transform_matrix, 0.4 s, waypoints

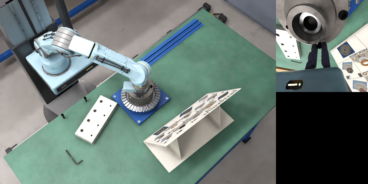R 605 165 140, 0 -1 -100, 71 71 0, 12. Base. Camera 1176 -290 1453, -39 30 -87, 66 75 -4
matrix: -0.708 0.706 -0.001 0.605 0.706 0.708 -0.005 0.165 -0.003 -0.005 -1.000 0.140; gripper: 0.012
base: 0.000 0.000 0.000

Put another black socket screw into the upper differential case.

matrix: -0.708 0.706 -0.001 0.605 0.706 0.708 -0.005 0.165 -0.003 -0.004 -1.000 0.134; gripper: 0.007
